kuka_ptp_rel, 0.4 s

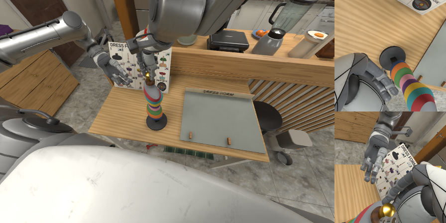R joints 154 22 -131 120 9 -2 158, 407 187 378, -4 0 -100, 61 79 -2, 19, tips 16 34 135, 26 69 137, 6 69 137, -11 44 71. L joints 22 88 -18 116 136 -81 99, 431 314 300, -35 -93 -10, -7 -8 99, 27, tips 14 -24 135, 25 -68 137, 7 -66 137, -11 -43 72. Torso joints 813. Base. Camera 118 25 656, 49 16 -86, 31 -95 0

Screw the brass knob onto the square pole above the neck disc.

R: PTP_REL {A1 0.08, A2 -0.06, A3 0.02, A4 0.01, A5 0.04, A6 0.00, A7 0.04}
R: GRIP(23.2)
R: SET_thumb({thumb_x -6.4, thumb_y -34.4, thumb_z 7.8})
R: SET_index({index_x 1.7, index_y 13.3, index_z 3.1})
R: SET_middle({middle_x -0.6, middle_y 11.3, middle_z 1.9})
L: PTP_REL {A1 -0.11, A2 0.09, A3 0.06, A4 0.02, A5 0.06, A6 0.04, A7 -0.10}
L: GRIP(26.9)
